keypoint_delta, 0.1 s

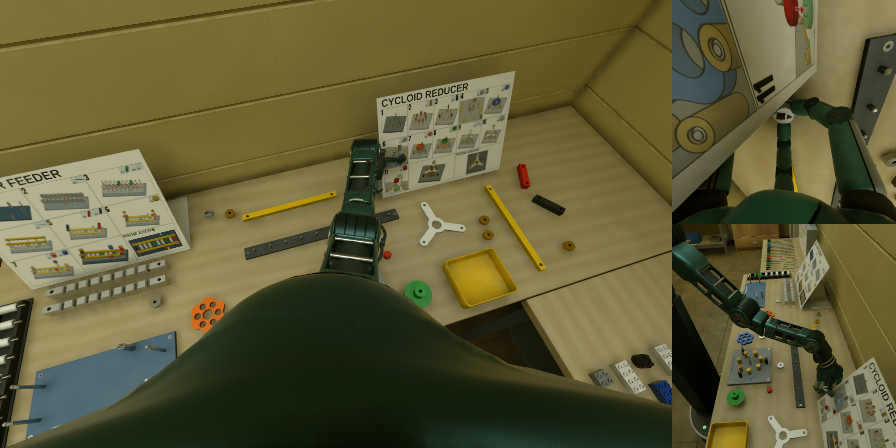R 98 767 551, 0 100 0, -38 0 -93, 20, tips 0 -18 151, 16 9 152, -17 10 152. Base. Camera 792, 0 88 48, 100 0 0

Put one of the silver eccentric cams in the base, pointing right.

R486477486497499486505499515t500515493i480489488m520488488 B500500500
